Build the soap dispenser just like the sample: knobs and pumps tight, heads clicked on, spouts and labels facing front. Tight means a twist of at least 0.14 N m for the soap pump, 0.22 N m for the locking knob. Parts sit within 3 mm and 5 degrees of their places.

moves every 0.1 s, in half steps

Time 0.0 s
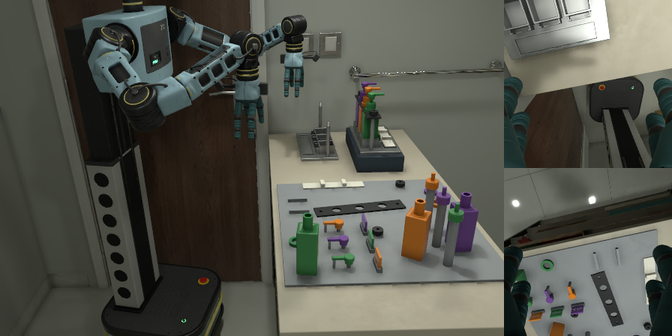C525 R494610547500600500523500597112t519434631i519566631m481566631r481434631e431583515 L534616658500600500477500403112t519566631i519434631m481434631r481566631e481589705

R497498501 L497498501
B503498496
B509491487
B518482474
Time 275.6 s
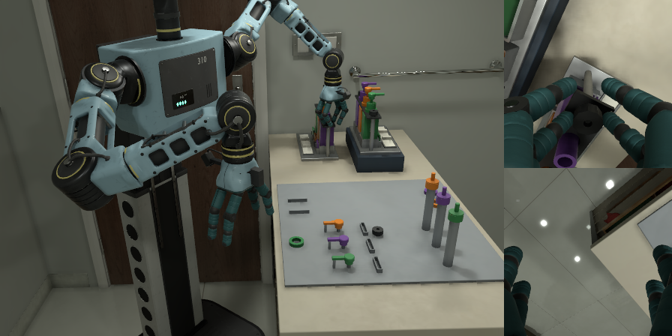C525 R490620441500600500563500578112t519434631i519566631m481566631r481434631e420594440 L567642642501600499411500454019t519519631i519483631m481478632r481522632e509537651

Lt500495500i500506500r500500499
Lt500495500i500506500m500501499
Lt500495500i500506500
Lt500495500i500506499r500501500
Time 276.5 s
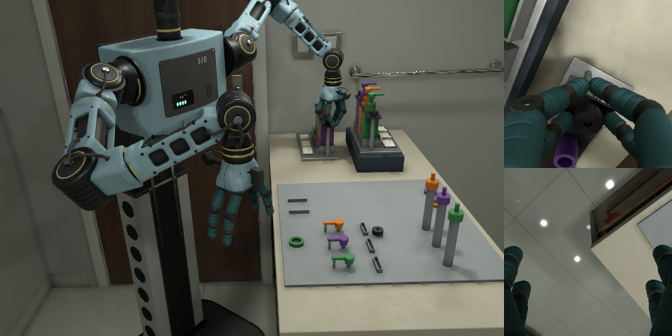C525 R490620441500600500563500578112t519434631i519566631m481566631r481434631e420594440 L567642642501600499411500454000t519508632i519494632m481478631r481523631e509537651

Lt500487492i500521487m500524491r500477492
Lt500479486i500531477m500535481r500466483
Lt500479486i500532475m500536479r500465481
Li500532476
hold
Li500531476m500535480
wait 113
L496496500500506500500
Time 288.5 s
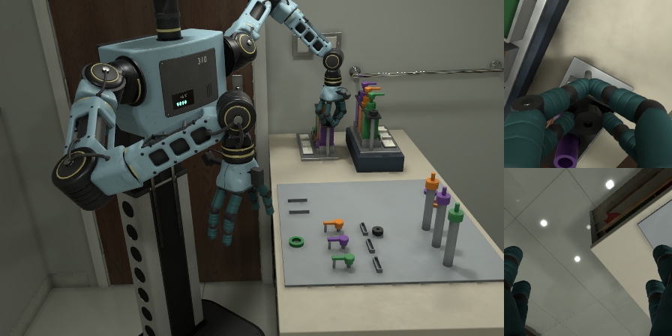C525 R490620441500600500563500578112t519434631i519566631m481566631r481434631e420594440 L567643642501600499411500454000t519505629i519496630m481481631r481520630e509537651

L494496498500514500500
L494496498500520500500
L494496500500524500500
L494496500500524500500
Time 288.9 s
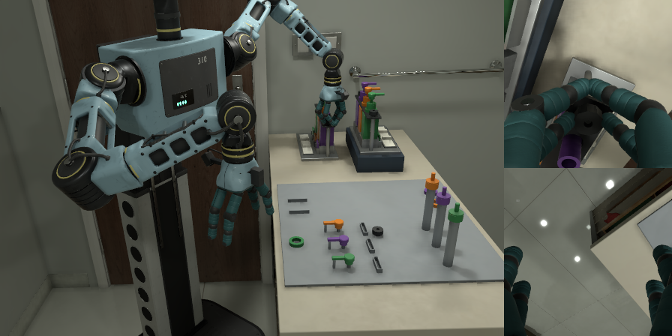C525 R490620441500600500563500578112t519434631i519566631m481566631r481434631e420594440 L566642642500600499407500463000t519505629i519496630m481481631r481520630e509537652

L494498500500524500500
L494498498500524500500
L494498498501524498500
L494498498
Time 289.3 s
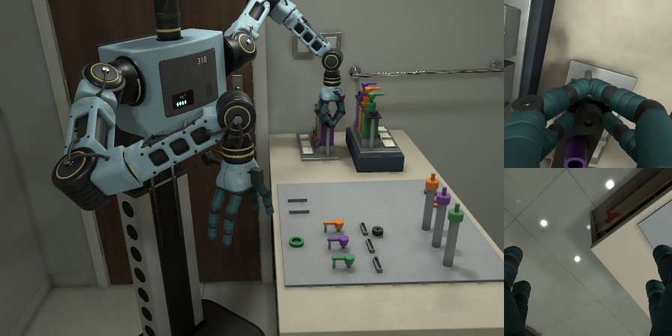C525 R490620441500600500563500578112t519434631i519566631m481566631r481434631e420594440 L566642641500600499403500476000t519505629i519496630m481481631r481520630e508537652

L496498500500510500500
L498498499500500500500
hold
hold
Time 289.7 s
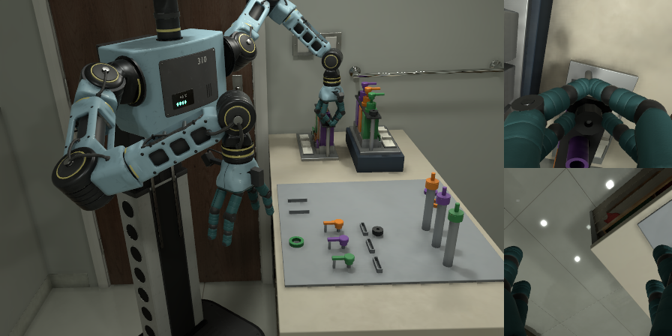C525 R490620441500600500563500578112t519434631i519566631m481566631r481434631e420594440 L566642641500600499402500478000t519505629i519496630m481481631r481520630e508537652

hold
hold
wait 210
L496498500500506500500
L496498500500510500500
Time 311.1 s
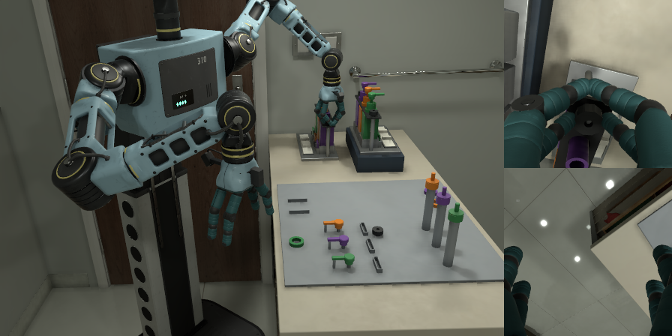C525 R490620441500600500563500578112t519434631i519566631m481566631r481434631e420594440 L566642641500600499402500479000t519505629i519496630m481481631r481520630e508537652

L494498498500514500500
L494498498500516500500
hold
hold
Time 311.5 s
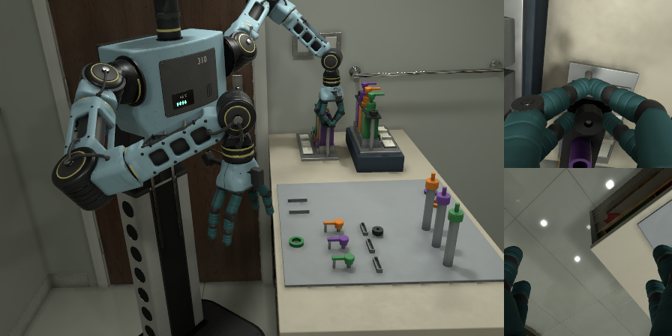C525 R490620441500600500563500578112t519434631i519566631m481566631r481434631e420594440 L565642641500600499401500485000t519505629i519496630m481481631r481520630e508538653

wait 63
Lt500480488i500531477
Lt500488492i500522484m500527486r500473487
Lt500505499i500499497m500509496r500490496
Lt500519502i500480501m500494500r500505500
Lt500520502i500477502m500492500r500507500
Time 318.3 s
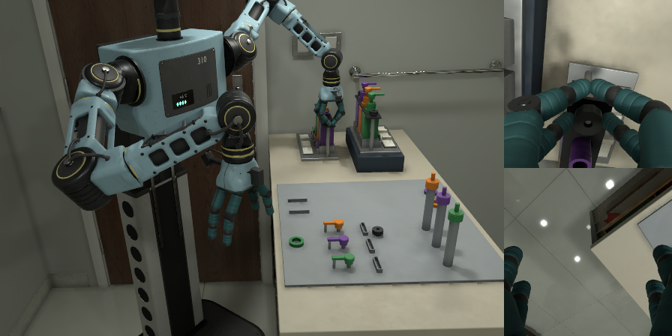C525 R490620441500600500563500578112t519434631i519566631m481566631r481434631e420594440 L565642641500600499401500486002t519511629i519493628m481479631r481521630e508538653

Lm500492501r500508501
hold
Lm500498500r500502500
hold
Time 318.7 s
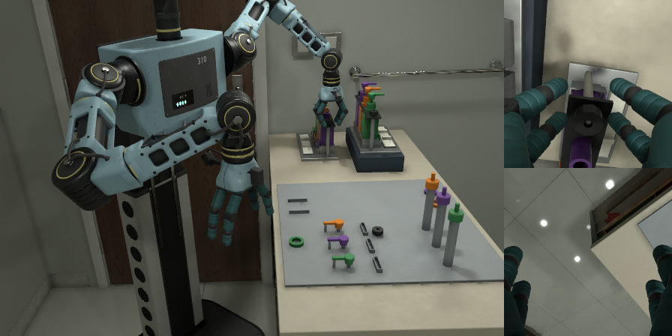C525 R490620441500600500563500578112t519434631i519566631m481566631r481434631e420594440 L565642641500600499401500486037t519527631i519474631m481472631r481528631e508538653

Lr500499500
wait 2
L499486497
L502474490
L505464472501502498500
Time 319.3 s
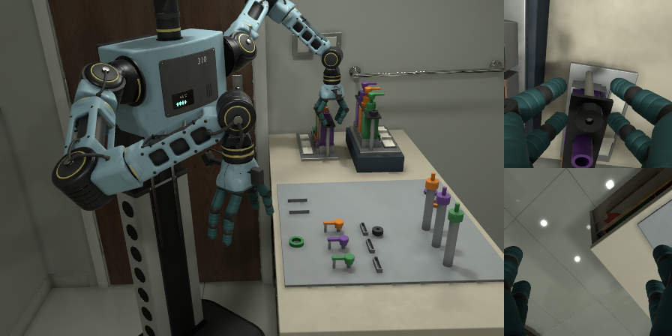C525 R490620441500600500563500578112t519434631i519566631m481566631r481434631e420594440 L566641641500600499401500486037t519527631i519474631m481473631r481527631e507537652

L507462451500504500500
L509472424500506500500
L509484402500508500500
L508494387500510500500
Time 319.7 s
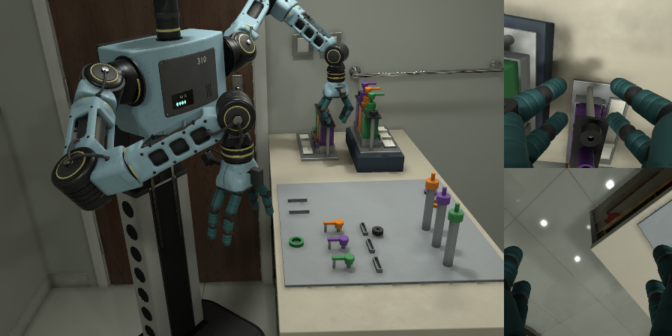C525 R490620441500600500563500578112t519434631i519566631m481566631r481434631e420594440 L567636630500600499401500489037t519527631i519474631m481473631r481527631e509536651

L509498381500510500500
L508500378498510499500
L507502380498510499500
L506506382498510499500
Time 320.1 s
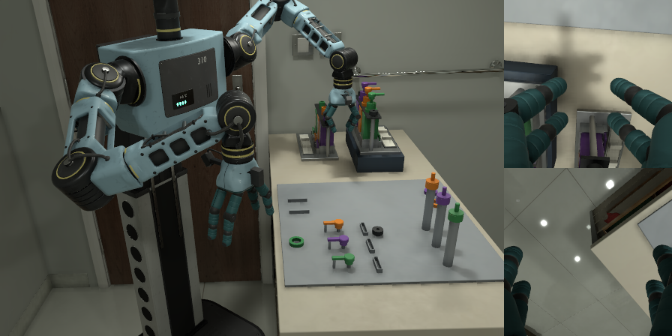C525 R490620441500600500563500578112t519434631i519566631m481566631r481434631e420594440 L569636607500600500400500496037t519527631i519474631m481473631r481527631e517540649

L508510383498510499500
L509516385498510499500
L511522386498510499500
L510524388498508499500
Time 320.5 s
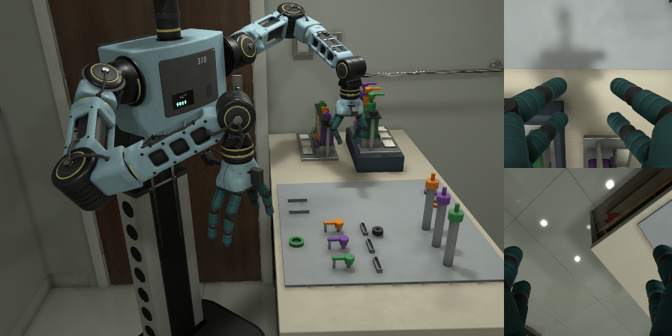C525 R490620441500600500563500578112t519434631i519566631m481566631r481434631e419594440 L571639587500600500400500502037t519527631i519474631m481473631r481527631e529555647

L509526385499508497500
L509524385499508497500
L509524385499508497500
L507522384501508498500
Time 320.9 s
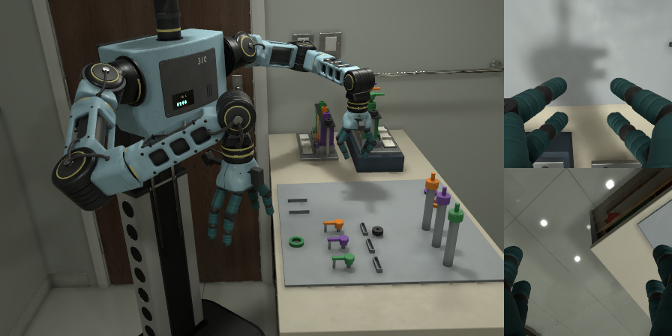C525 R490620441500600500563500578112t519434631i519566631m481566631r481434631e419594440 L573644568500600499400500507038t519527631i519474631m481473631r481527631e537583638

L508524383501508498500
L511524382501508498500
L512526382501510498500
L512526384
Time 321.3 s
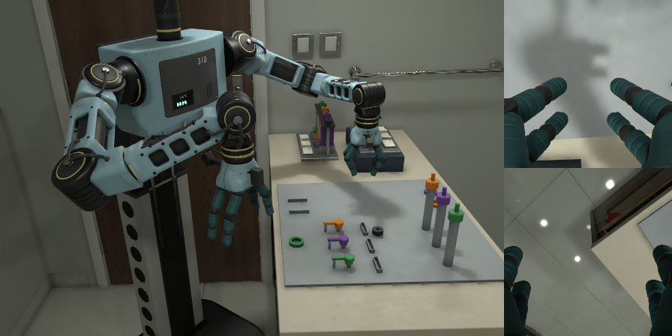C525 R490620441500600500563500578112t519434631i519566631m481566631r481434631e419594440 L575647551499600500401499510038t519527631i519473631m481473631r481527631e542599620

L511528386499508497500
L510532388
L507538391
L506544393
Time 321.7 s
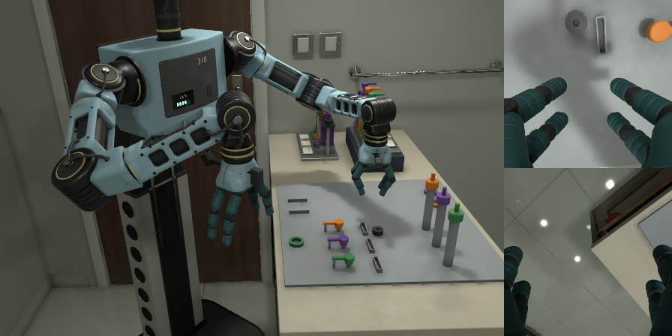C525 R490620441500600500563500578112t519434631i519566631m481566631r481434631e419594440 L577654529499600500401499513038t519527631i519473631m481473631r481527631e544605600

L506550399
L505556416
L504558437
L504554463
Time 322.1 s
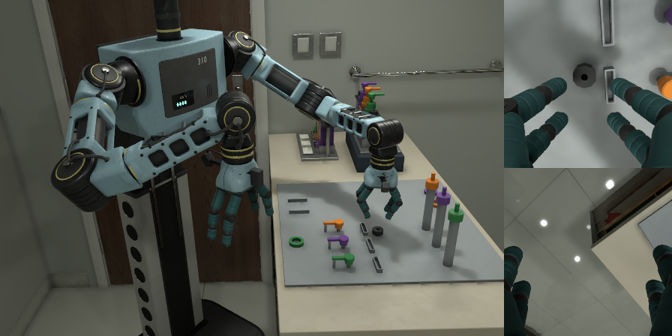C525 R490620441500600500563500578112t519434631i519566631m481566631r481434631e419594440 L578663515499600500401499513038t519527631i519473631m481473631r481527631e542606584

L502544484
L503528497
L501514503499500497500
hold
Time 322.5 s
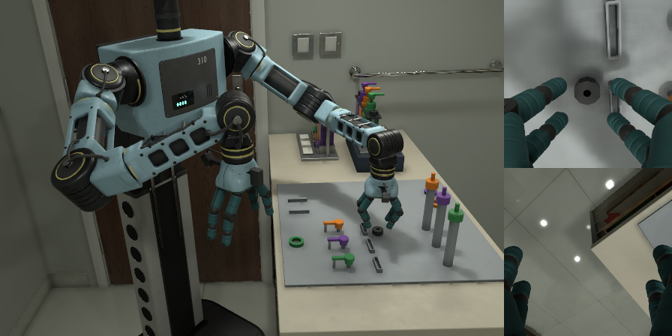C525 R490620441500600500563500578112t519434631i519566631m481566631r481434631e419594440 L578668513500600500401500514038t519527631i519473631m481473631r481527631e541607580

hold
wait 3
L500498504
hold
L500498504
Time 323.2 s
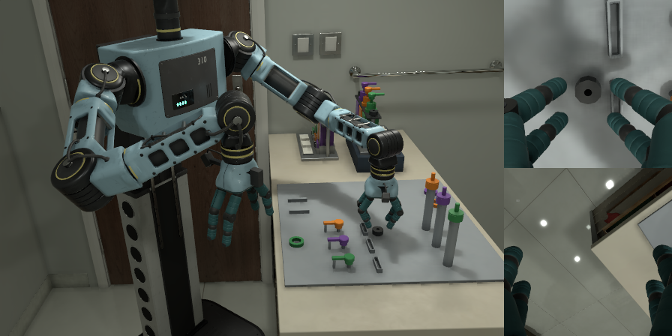C525 R490620441500600500563500578112t519434631i519566631m481566631r481434631e419594440 L579668514500600500401500514038t519527631i519473631m481473631r481527631e541607581

hold
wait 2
L499506502t500495500i500505500m500504500r500495500
L499512502
L499522502m500504500r500495500
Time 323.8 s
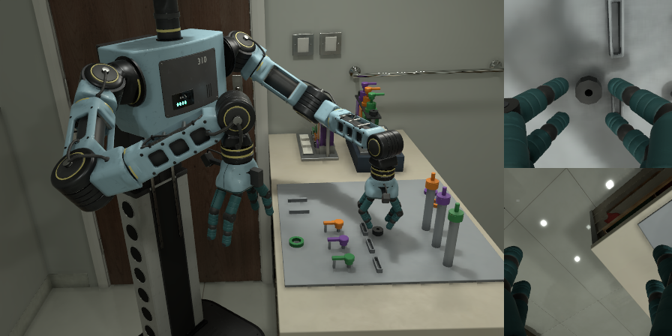C525 R490620441500600500563500578112t519434631i519566631m481566631r481434631e419594440 L579669514500600500401500513031t519524631i519476631m481475631r481524631e541607581

L499528502t500496500i500505500m500504500r500495500
L499528502t500496500i500504500m500504500r500495500
L499522502t500496500m500504500
L499514502t500499500i500500501m500501500r500499500e500496494
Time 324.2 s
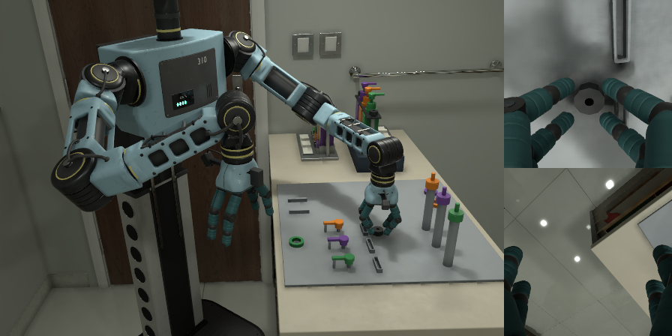C525 R490620441500600500563500578112t519434631i519566631m481566631r481434631e419594440 L579674514500600500401500513022t519519631i519481631m481479631r481519631e540608579

Lt500497499i500505499m500505499r500495499
Lt500499500i500501500m500502500r500499500
Lt500497499i500505498m500504499r500495498
Lt500495499i500508497m500508498r500491497
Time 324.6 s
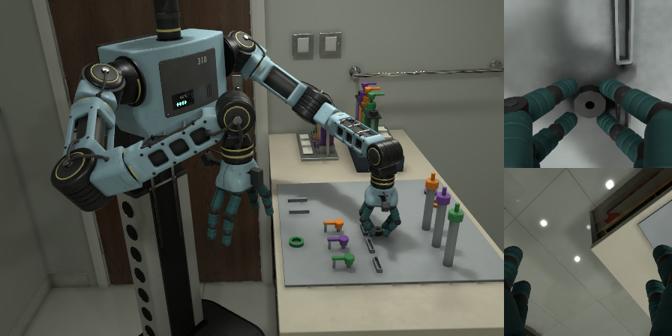C525 R490620441500600500563500578112t519434631i519566631m481566631r481434631e419594440 L579675514500600500401500513018t519517630i519483631m481482630r481517631e540608580

Lt500501501i500499501m500500501r500502501
Li500497501
Li500495502r500506502
hold
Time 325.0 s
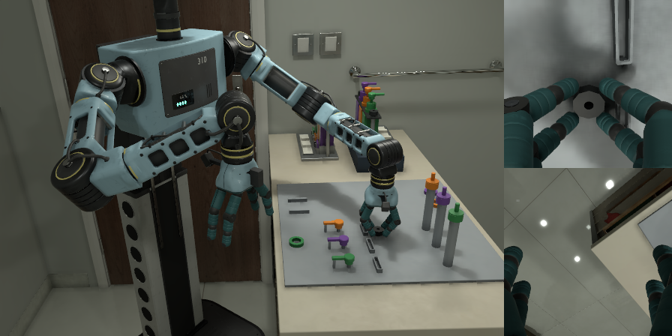C525 R490620441500600500563500578112t519434631i519566631m481566631r481434631e419594440 L579675514500600500401500513018t519518631i519483631m481483631r481517631e540608580

Lt500495500i500504500m500505500r500495500
Lr500495500
Lt500494500i500505500r500495500
Lt500494500i500505500m500505500r500495500
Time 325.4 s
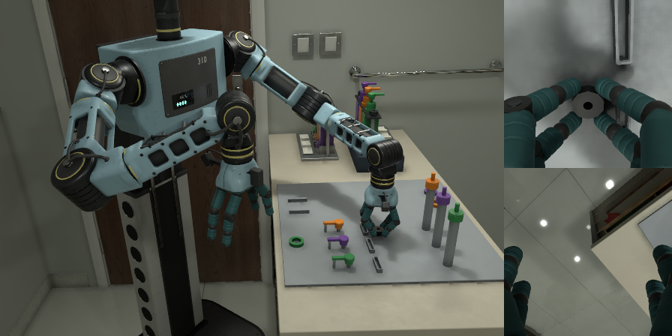C525 R490620441500600500563500578112t519434631i519566631m481566631r481434631e419594440 L579675514500600500401500513010t519513631i519487631m481487631r481513631e540608580

Lt500494500i500504500m500505500r500495500
Lt500499500i500501500m500502500r500495500
Lt500497498i500504498m500504498r500496498
Lt500495497i500509496m500508496r500492496
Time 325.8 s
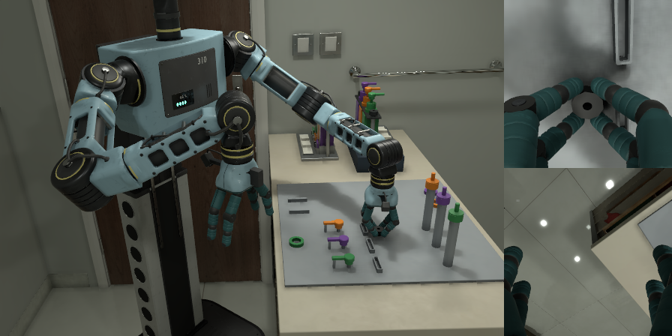C525 R490620441500600500563500578112t519434631i519566631m481566631r481434631e419594440 L579675514500600500401500513006t519510632i519488631m481489632r481510632e540608580

Lt500494497i500510496m500510496r500492496
hold
Lt499495498i500506498
Li500506498m500507497r500494497
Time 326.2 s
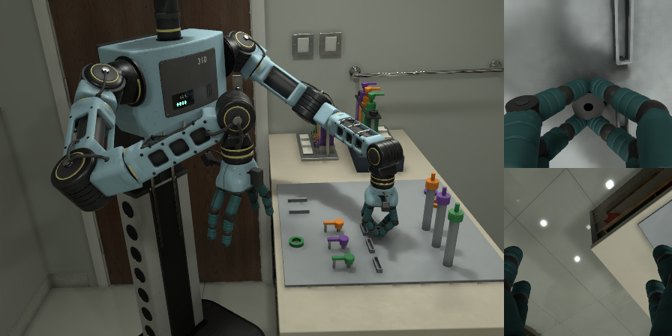C525 R490620441500600500563500578112t519434631i519566631m481566631r481434631e419594440 L579675514500600500401500513000t519508630i519493629m481493630r481507629e540608580

L497494501t499494498
L497480501
L496460505i500506497m500508496r500493497
L496434516500496500500i500507497
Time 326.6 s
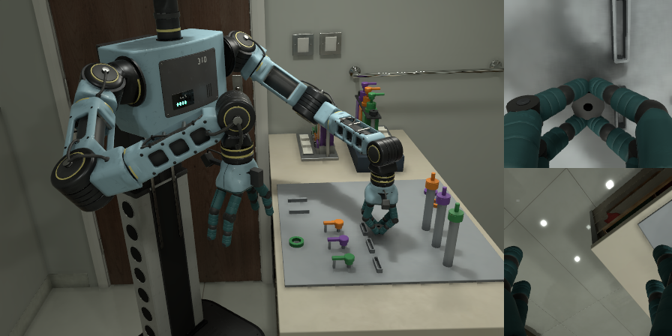C525 R490620441500600500563500578112t519434631i519566631m481566631r481434631e419594440 L579672514500600500401500514000t519507630i519493630m481493630r481506629e541607580

L497416535500492500500t499494498m500509496
L494412564500484500500r500493497
L492416591500476500500
L489424610502470501500
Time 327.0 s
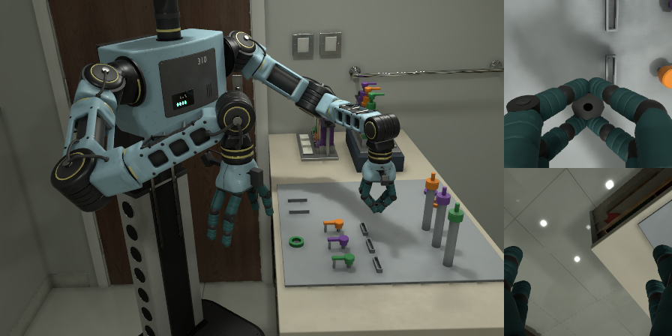C525 R490620441500600500563500578112t519434631i519566631m481566631r481434631e419594440 L578658522501600499400501506000t519507630i519494629m481493630r481506629e543606592

L488428618501466503500
L484432621501466503500
L483434623501464503500e494464612
L485440625503464503500
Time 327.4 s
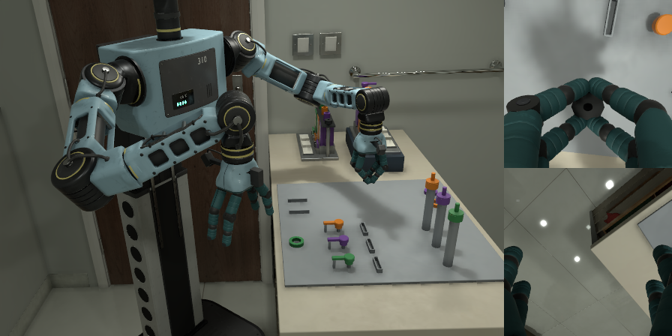C525 R490620441500600500563500578112t519434631i519566631m481566631r481434631e419594440 L576647542501600498401501486000t519507630i519494629m481493630r481506629e543603612

L485444630503462503500
L484452633501460503500
L483458635502458501500
L482466633502458501500
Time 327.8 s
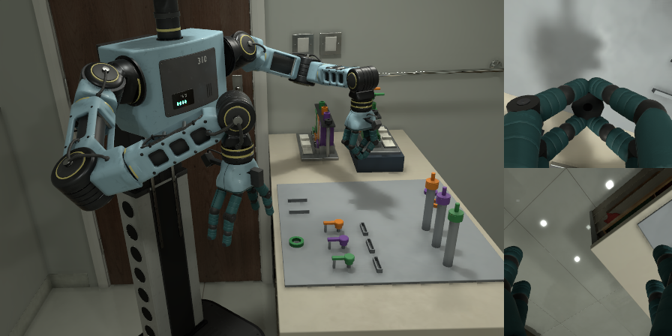C525 R490620441500600500563500578112t519434631i519566631m481566631r481434631e419593440 L574639564501600499407501464000t519507630i519494629m481493630r481506629e539591633

L482468626501458503500
L481466624501460503500e452252556
L482462626501458503500e435264524
L485462634502454501500
